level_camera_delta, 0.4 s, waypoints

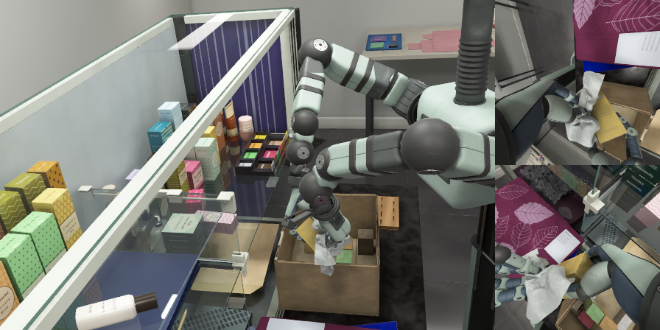R 80 747 1030, 53 72 -46, -80 59 0, 46, tips 13 9 105, 17 68 105, 3 68 105, -10 68 102. L 105 718 976, -22 66 72, -72 -61 34, 0, tips 11 -35 104, 18 -43 106, 3 -41 106, -10 -38 102. Base. Camera 1093, -5 46 88, 99 11 0

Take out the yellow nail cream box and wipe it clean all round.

R515495494492456521485t501533491i500480496m500489498r499496499 L493493511531513496500t506472484i497520490m501512493r500500500 B500500500
